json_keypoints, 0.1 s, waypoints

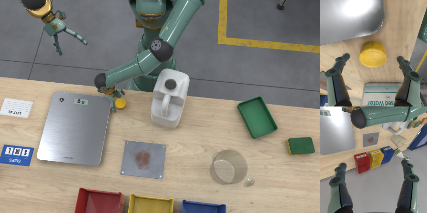R 352 -202 1310, 37 48 -79, -18 88 45, 83, tips 0 -50 96, 0 49 97. L 367 -108 925, 6 23 -97, -96 28 0, 75, tips 0 43 97, 0 -43 97. Camera 790 113 2046, -35 -4 -94, -11 99 0
{"right": {"points": [308.3, -260.2, 1404.9, 361.8, -247.3, 1286.4, 342.9, -157.0, 1332.6], "thumb": [0.0, -49.5, 96.4], "index": [0.0, 49.0, 96.9]}, "left": {"points": [359.4, -135.5, 1042.0, 321.4, -95.3, 925.3, 412.7, -121.5, 925.3], "thumb": [0.0, 43.3, 96.6], "index": [0.0, -42.6, 96.8]}}

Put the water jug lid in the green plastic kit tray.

{"right": {"points": [308.9, -261.2, 1404.3, 362.4, -248.4, 1285.9, 343.5, -158.1, 1332.1]}, "left": {"points": [359.8, -134.0, 1035.8, 321.6, -95.2, 919.0, 412.7, -120.2, 919.0], "thumb": [0.0, 43.3, 96.7], "index": [0.0, -42.8, 96.8]}}
